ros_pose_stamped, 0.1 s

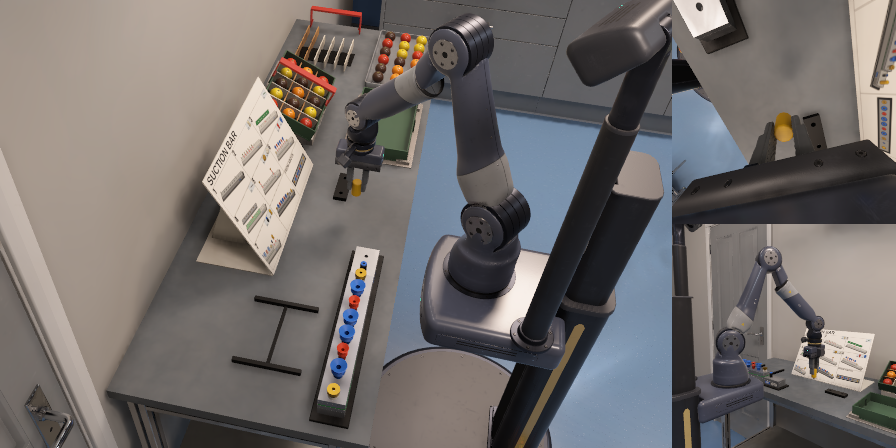R 384 -193 104, 1 0 -100, 100 0 1, 24. Base. Camera 204 1053 1213, 13 -70 -71, -97 -22 5
pose: {position: {x: 0.3841, y: -0.1928, z: 0.1035}, orientation: {x: 0.707, y: 0.708, z: 0.001, w: 0.003}}
gripper: {position: 0.0235}
base: {forward: 0.0000, left: 0.0000, turn_left: 0.000}

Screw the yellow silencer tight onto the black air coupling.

pose: {position: {x: 0.3631, y: -0.1429, z: 0.1095}, orientation: {x: 0.597, y: 0.802, z: 0.002, w: 0.002}}
gripper: {position: 0.0147}
base: {forward: 0.0000, left: 0.0002, turn_left: 0.000}
